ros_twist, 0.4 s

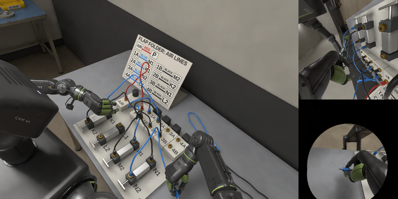R 308 -302 68, -26 -32 -91, -82 57 4, 0, tips 14 36 124, 16 58 125, 7 45 63, -10 42 56, -22 42 51. L 395 103 189, 81 -47 -34, 50 86 1, 11, tips 15 -28 124, 15 -66 125, 6 -43 74, -10 -40 66, -21 -39 60. Base. Camera 15 -342 826, 58 40 -71, 61 -79 6

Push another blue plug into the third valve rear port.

right_twist: {linear: {x: 0.171, y: -0.005, z: 0.100}, angular: {x: 0.64, y: -0.23, z: 0.06}}
right_gripper: {position: 0.000}
right_thumb: {thumb_x: 0.000, thumb_y: 0.000, thumb_z: 0.000}
right_index: {index_x: 0.000, index_y: 0.000, index_z: 0.000}
right_middle: {middle_x: 0.000, middle_y: 0.000, middle_z: 0.000}
right_ring: {ring_x: 0.000, ring_y: 0.000, ring_z: 0.000}
right_little: {little_x: 0.000, little_y: 0.000, little_z: 0.000}
left_twist: {linear: {x: 0.001, y: -0.001, z: 0.000}, angular: {x: 0.00, y: 0.00, z: 0.00}}
left_gripper: {position: 0.011}
left_thumb: {thumb_x: 0.000, thumb_y: 0.000, thumb_z: 0.000}
left_index: {index_x: 0.000, index_y: 0.000, index_z: 0.000}
left_middle: {middle_x: 0.000, middle_y: 0.000, middle_z: 0.000}
left_ring: {ring_x: 0.000, ring_y: 0.000, ring_z: 0.000}
left_little: {little_x: 0.000, little_y: 0.000, little_z: 0.000}
cmd_vel: {linear: {x: 0.000, y: 0.000}, angular: {z: 0.000}}
